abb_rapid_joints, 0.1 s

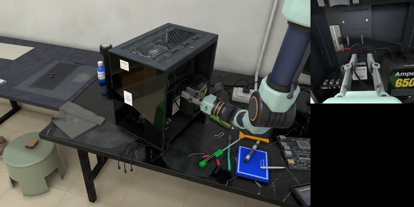R joints -43 -2 56 116 -68 48, 142 395 200, -17 98 11, 98 17 -3, 28. Torso joints 477. Base. Camera -587 -169 789, 57 59 -58, 73 -69 1
MoveAbsJ [-42.7,-2.2,55.9,116.3,-68.3,48.4], vmax, fine, tool0;
g_MoveTo 28.2;
Set_torso [477.1];
Set_base [0.0,0.0,0.0];

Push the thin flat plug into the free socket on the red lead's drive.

MoveAbsJ [-35.0,-5.4,59.7,110.9,-73.9,51.5], vmax, fine, tool0;
Set_base [0.0,-0.1,0.0];
